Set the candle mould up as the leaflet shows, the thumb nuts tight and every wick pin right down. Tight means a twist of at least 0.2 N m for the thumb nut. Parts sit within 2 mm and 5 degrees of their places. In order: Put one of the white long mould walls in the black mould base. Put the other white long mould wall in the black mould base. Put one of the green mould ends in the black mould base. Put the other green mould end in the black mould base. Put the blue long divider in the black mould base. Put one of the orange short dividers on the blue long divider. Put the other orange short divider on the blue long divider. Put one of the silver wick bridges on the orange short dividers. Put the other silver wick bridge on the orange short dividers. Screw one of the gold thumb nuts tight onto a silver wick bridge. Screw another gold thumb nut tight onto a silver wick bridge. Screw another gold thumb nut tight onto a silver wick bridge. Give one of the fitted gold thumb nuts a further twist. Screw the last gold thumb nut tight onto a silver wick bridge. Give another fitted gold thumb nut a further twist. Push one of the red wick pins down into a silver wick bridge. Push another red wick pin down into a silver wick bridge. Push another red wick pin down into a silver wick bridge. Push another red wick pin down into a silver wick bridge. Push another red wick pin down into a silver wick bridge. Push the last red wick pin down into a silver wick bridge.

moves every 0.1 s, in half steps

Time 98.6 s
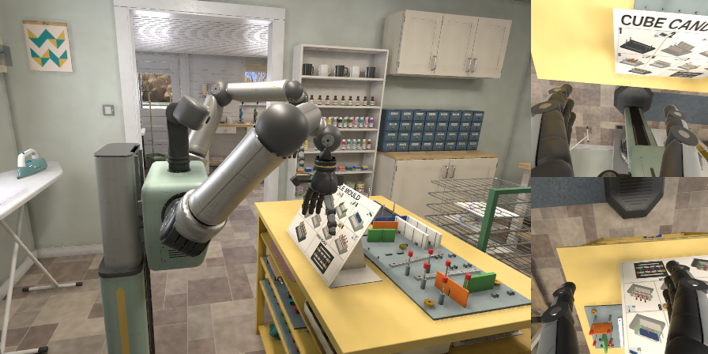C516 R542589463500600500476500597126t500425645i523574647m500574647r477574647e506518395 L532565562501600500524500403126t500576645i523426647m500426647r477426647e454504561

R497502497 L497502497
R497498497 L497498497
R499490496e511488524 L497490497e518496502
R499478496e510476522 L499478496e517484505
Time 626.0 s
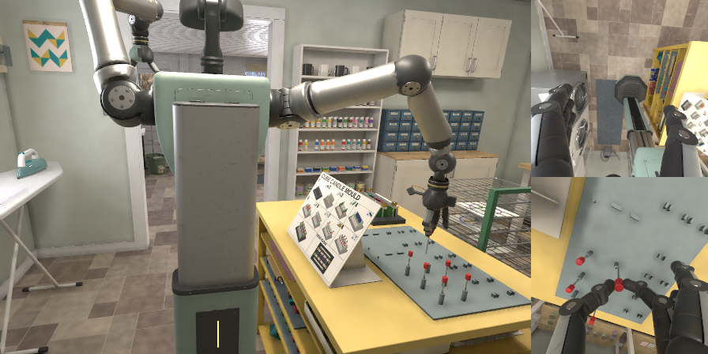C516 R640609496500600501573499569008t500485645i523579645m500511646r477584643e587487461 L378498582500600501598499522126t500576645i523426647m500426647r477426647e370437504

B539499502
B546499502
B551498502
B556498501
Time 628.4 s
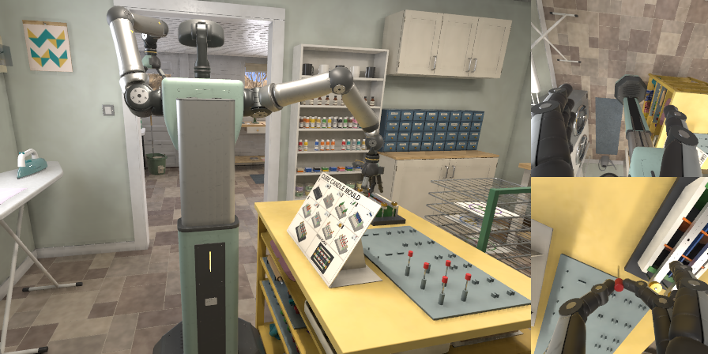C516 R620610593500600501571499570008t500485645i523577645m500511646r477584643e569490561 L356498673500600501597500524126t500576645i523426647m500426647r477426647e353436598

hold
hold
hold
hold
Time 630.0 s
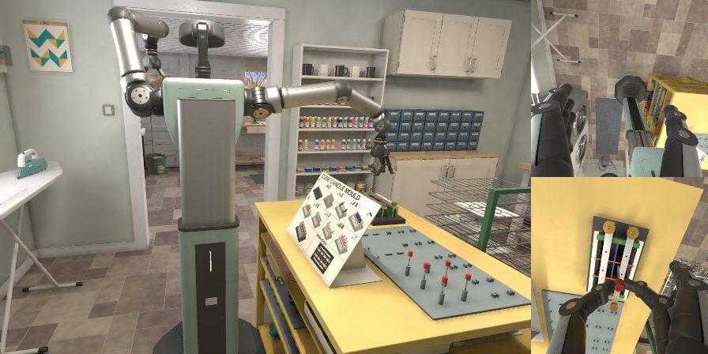C516 R643596637499600501588500548008t500485645i523577645m500511646r477584643e579499600 L356498674500600501597500524126t500576645i523426647m500426647r477426647e352436598

R517518534500506500500
R509524518
R504514505501502497500
hold
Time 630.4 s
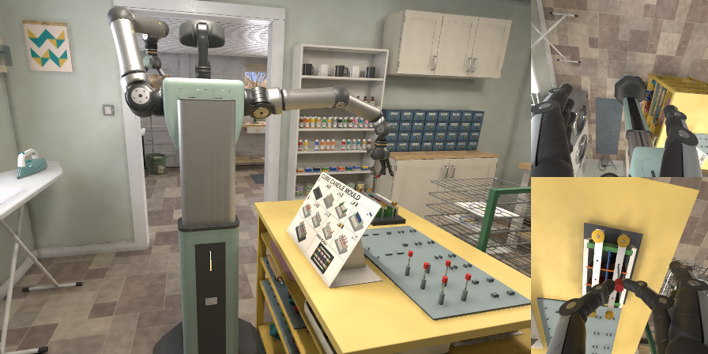C516 R645600641500600501589500545008t500485645i523577645m500511646r477584643e579505609 L357498674500600501597500524126t500576645i523426647m500426647r477426647e352436598

hold
hold
hold
hold
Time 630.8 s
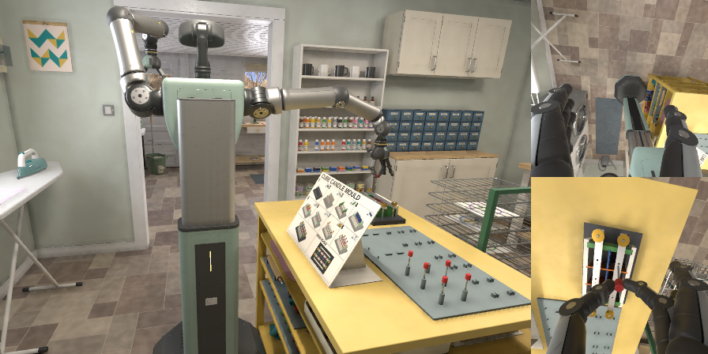C516 R645600641500600501589499545008t500485645i523577645m500511646r477584643e579505609 L356498674500600501597500524126t500576645i523426647m500426647r477426647e352436598

hold
hold
hold
hold
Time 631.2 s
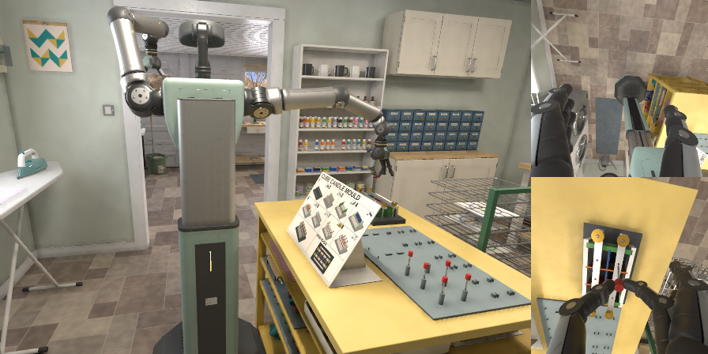C516 R645600641500600501589499545008t500485645i523577645m500511646r477584643e579505609 L356498674500600501597500524126t500576645i523426647m500426647r477426647e352436598

hold
R499496498
R499496498
hold
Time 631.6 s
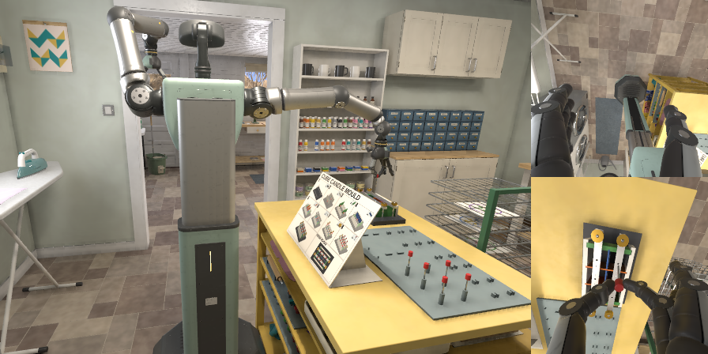C516 R645600641500600501589499545008t500485645i523577645m500511646r477584643e579505609 L356498674500600501597500524126t500576645i523426647m500426647r477426647e352436598

hold
hold
R498508494502500499500
R497518492504500499500
R497520492
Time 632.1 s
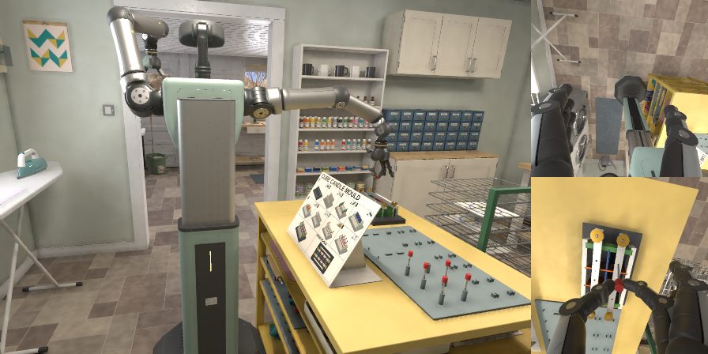C516 R645602641500600502589499545008t500485645i523577645m500511646r477584643e580505607 L356498674500600501597500524126t500576645i523426647m500426647r477426647e352436598

R498516494502500499500
R497514497
R497510499
R499504498
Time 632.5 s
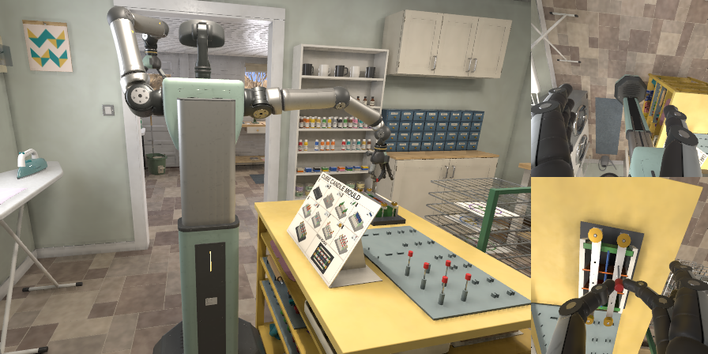C516 R645606641501600503589498545008t500485645i523577645m500511646r477584643e580506607 L356498674500600501597500524126t500576645i523426647m500426647r477426647e352436598

hold
hold
hold
R497520497
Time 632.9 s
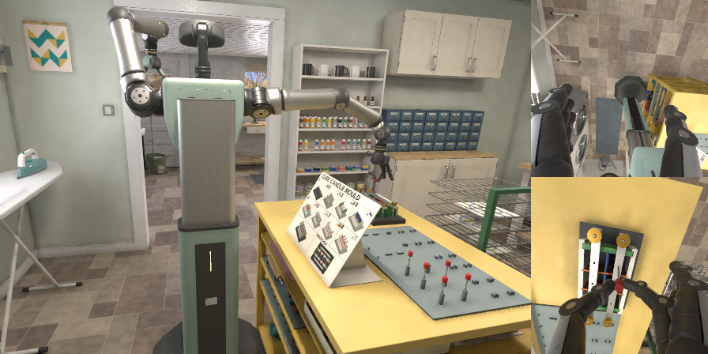C516 R646606641501600503589498545008t500485645i523577645m500511646r477584643e580506607 L356498674500600501597500524126t500576645i523426647m500426647r477426647e352436598

R497542497
R497554499
R499552498502500499500
R497542499
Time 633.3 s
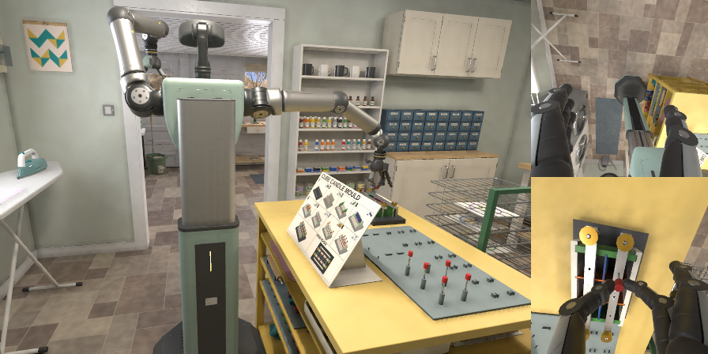C516 R646617640500600503589498545008t500485645i523577645m500511646r477584643e580511610 L356498674500600501597500524126t500576645i523426647m500426647r477426647e352436598

R497528497
R497516497
R497512497
hold
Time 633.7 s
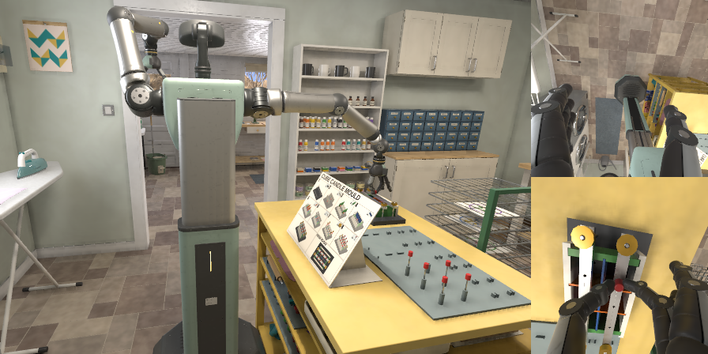C516 R645622640501600503589498545008t500485645i523577645m500511646r477584643e580513611 L356498674500600501597500524126t500576645i523426647m500426647r477426647e352436598

R497500499
hold
hold
hold
hold
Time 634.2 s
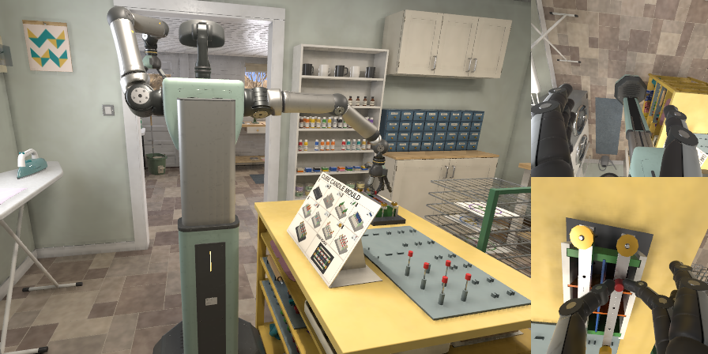C516 R645622640501600503589498545008t500485645i523577645m500511646r477584643e580514611 L356498674500600501597500524126t500576645i523426647m500426647r477426647e352436598

R499498498
hold
R497498499t500511496m500486494
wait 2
Rt500505498m500493497r500502499
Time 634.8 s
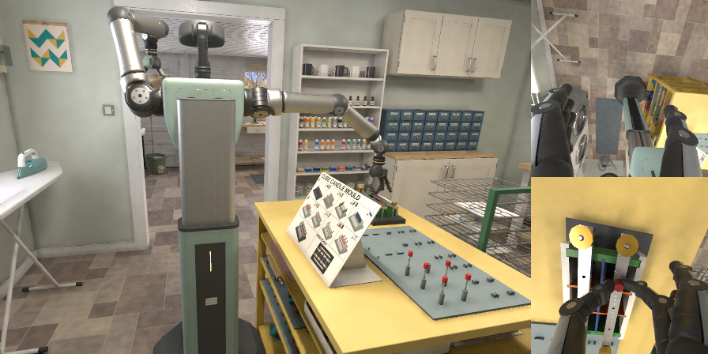C516 R645622640501600503589498545008t500486645i523577645m500512646r477584643e579514611 L356498674500600501597500524126t500576645i523426647m500426647r477426647e352436598

Rt500499500m500499500r500501500
Rm500501500
Rt500499500
Rt500499500r500499500
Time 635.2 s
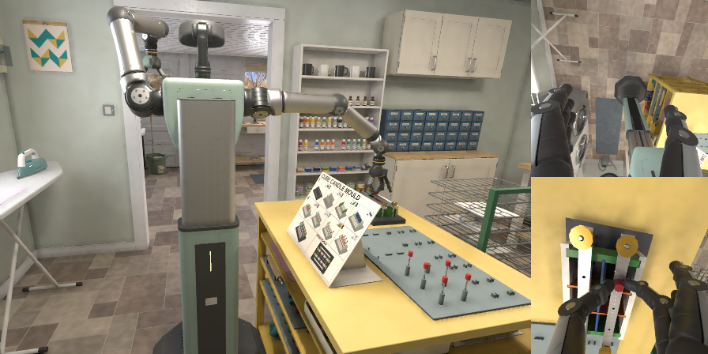C516 R645623641501600503589498545012t500484645i523577645m500513647r477585643e579514611 L356498674500600501597500524126t500576645i523426647m500426647r477426647e352436598

Rt500499500i500502499m500501500r500501500
Rt500494500i500506497m500506500r500503498
Rt500494500i500514492m500507500r500511493
Rt500495500i500516490m500505500r500511492
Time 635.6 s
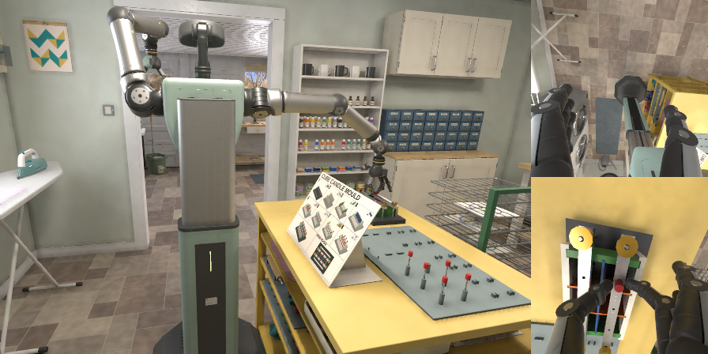C516 R645623641501600503589498545019t500480645i523583643m500517647r477587641e579514611 L356498674500600501597500524126t500576645i523426647m500426647r477426647e352436598

Rt500498500i500513492r500510493
Ri500511492m500501500r500505496
Ri500508494r500505496
Ri500507494
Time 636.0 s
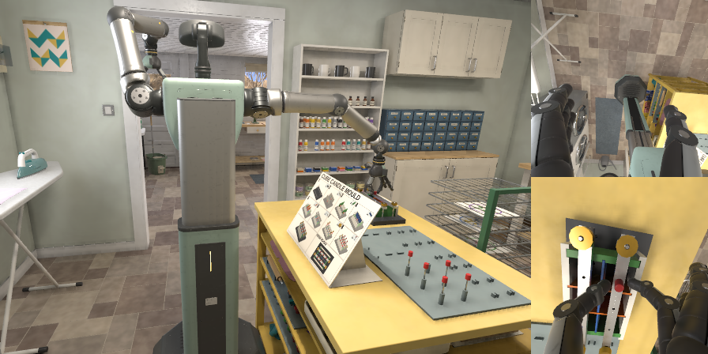C516 R645623641501600503589498545024t500478645i523598633m500520647r477596635e579514611 L356498674500600501597500524126t500576645i523426647m500426647r477426647e352436598

Rr500504497
R499490498r500504497
R499476498r500504497
R497462497r500504496
